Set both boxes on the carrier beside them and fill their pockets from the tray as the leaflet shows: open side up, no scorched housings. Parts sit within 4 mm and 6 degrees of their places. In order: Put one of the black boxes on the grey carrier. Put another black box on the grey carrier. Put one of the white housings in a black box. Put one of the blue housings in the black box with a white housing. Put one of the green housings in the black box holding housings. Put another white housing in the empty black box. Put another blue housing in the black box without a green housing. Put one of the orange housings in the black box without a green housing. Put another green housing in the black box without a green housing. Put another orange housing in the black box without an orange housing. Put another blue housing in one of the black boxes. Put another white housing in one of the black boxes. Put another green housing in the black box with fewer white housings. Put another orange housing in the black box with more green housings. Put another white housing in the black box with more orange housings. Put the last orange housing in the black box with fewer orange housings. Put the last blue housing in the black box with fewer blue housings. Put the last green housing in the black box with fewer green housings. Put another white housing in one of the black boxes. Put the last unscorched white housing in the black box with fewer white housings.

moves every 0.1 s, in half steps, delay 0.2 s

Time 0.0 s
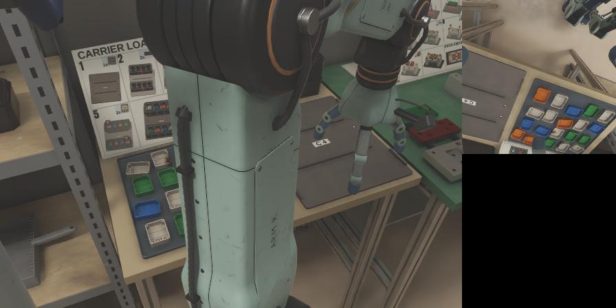C542 R555621377500600500403500477142t500418647i571541647m429541647e503530313

hold
B500499500
B501496501
B503491503
B505486505
B506482506
B507478507
B508474507
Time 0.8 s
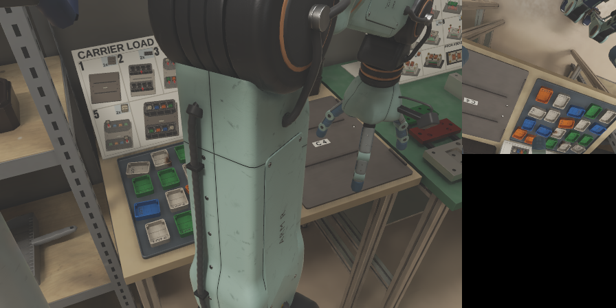C542 R557621379500600500403500476142t500418647i571541647m429541647e506530315

B509471508
B510469510
B510467511
B511464511
B511463511
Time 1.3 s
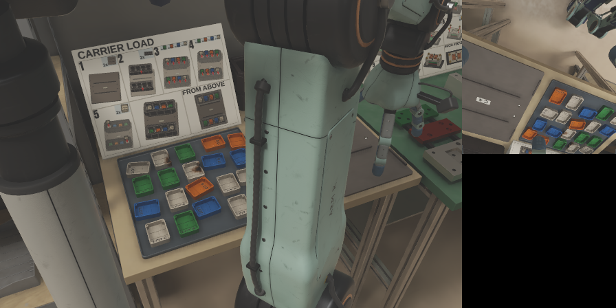C542 R568621389500600500404500473142t500418647i571541647m429541647e518530323

B512462512
B512462512
B512462512
B512463511
B511465511
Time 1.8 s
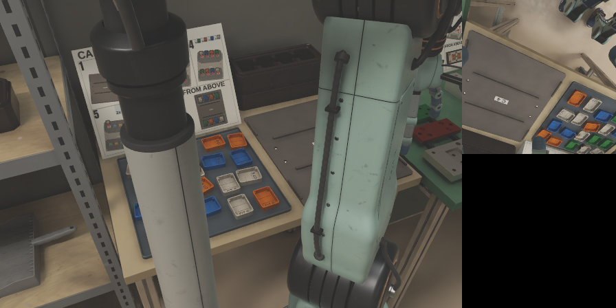C542 R582621402500600500405500469142t500418647i571541647m429541647e535530334

B510468510
B510470510
B509472509
B508475507
B506479506
